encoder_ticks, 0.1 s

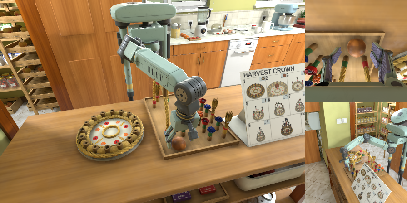R joints 30 116 -116 65 -51 89 25, 822 -12 50, -17 0 -98, -1 -100 0, 82. Torso joints 614. Base. Camera 1245 -202 522, -82 17 -54, 23 97 -4
2389,3365,724,2782,1469,3060,2334,82,614,0,0,2048

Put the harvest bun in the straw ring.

2401,3344,742,2799,1442,3051,2349,82,615,0,0,2048
